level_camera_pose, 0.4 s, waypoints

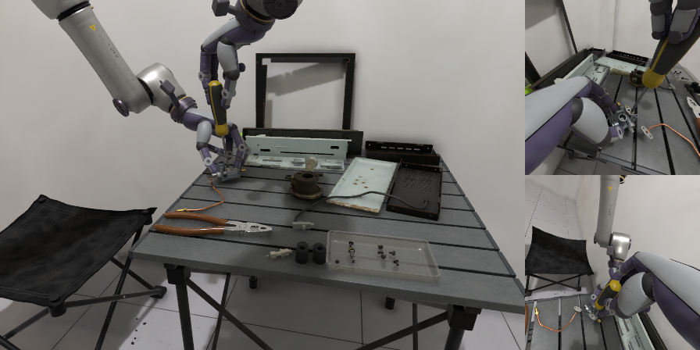R -80 138 662, -9 99 4, -63 -9 77, 14, tips 14 36 136, 24 69 138, 5 63 137, -11 28 71. L -82 297 710, 19 78 -59, -95 0 -31, 30, tips 18 -29 136, 24 -73 137, 5 -78 137, -11 -28 70. Camera 320, 0 40 91, 100 1 0
R480535415491599504437491577014t500500500i500500500m500500500r500500500 L479574427519578441405500469030t500500500i500500500m500500500r500500500

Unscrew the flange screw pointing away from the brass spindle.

R480536415490599503435491576000t502522492i498479492m500496498 L479575427519578441405500470015t495480494i501504499m499516494
